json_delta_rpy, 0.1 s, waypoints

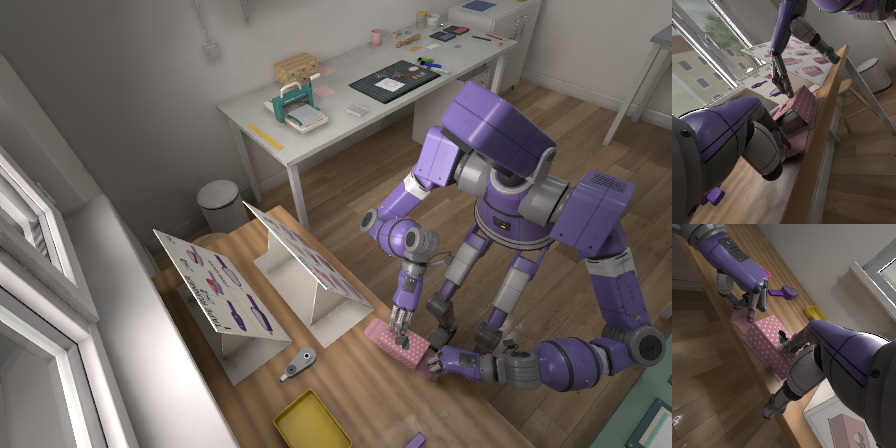R 424 -74 58, 8 -7 -99, 94 35 5, 96, tips 15 -9 124, 21 102 125, 4 103 125, -13 103 121. L 485 55 10, 28 -43 -86, -31 80 -50, 0, tips 21 -44 80, 17 -50 125, 6 -44 74, -10 -40 66. Base. Camera 896 188 1001, -47 -50 -73, -66 74 -9

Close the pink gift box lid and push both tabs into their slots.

{"right": {"position": {"x": 0.4, "y": 0.1, "z": -1.0}, "rotation": {"roll": 0.0, "pitch": 0.7, "yaw": 0.0}, "thumb": {"thumb_x": 0.1, "thumb_y": 0.4, "thumb_z": 0.0}, "index": {"index_x": 0.4, "index_y": 0.9, "index_z": -0.2}, "middle": {"middle_x": 0.0, "middle_y": -0.2, "middle_z": 0.0}, "ring": {"ring_x": 0.1, "ring_y": 0.5, "ring_z": 0.1}}, "left": {"position": {"x": 0.0, "y": -1.4, "z": -6.7}, "rotation": {"roll": 0.5, "pitch": 0.4, "yaw": -0.1}, "thumb": {"thumb_x": -0.2, "thumb_y": 0.2, "thumb_z": 0.4}, "index": {"index_x": -0.9, "index_y": -4.7, "index_z": 0.8}, "middle": {"middle_x": -0.1, "middle_y": -0.3, "middle_z": 0.0}, "ring": {"ring_x": 0.2, "ring_y": 0.1, "ring_z": 1.4}}, "base": {"forward": 0.1, "left": 0.6, "turn_left": 0.0}}
